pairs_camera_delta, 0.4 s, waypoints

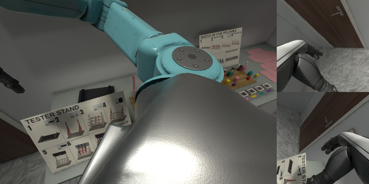R -310 -18 288, 0 63 78, -97 -20 16, 79, tips 15 0 124, 21 94 126, 4 94 125. L -471 254 44, 0 65 76, 95 25 -21, 96, tips 15 12 123, 21 -106 124, 4 -106 125. Base. Head -71 50. Camera 719, 0 -65 -76

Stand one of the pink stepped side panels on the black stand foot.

R: position x=+69 y=-29 z=+74 rotation rx=+2.3 ry=-5.3 rz=-6.5 grip=-36 thumb thumb_x=+0 thumb_y=+20 thumb_z=+0 index index_x=+0 index_y=-18 index_z=+0 middle middle_x=+0 middle_y=-19 middle_z=+0 | L: position x=+0 y=+0 z=+0 rotation rx=-0.1 ry=+0.0 rz=+0.0 | base forward=+0 left=+0 turn_left=+0.0
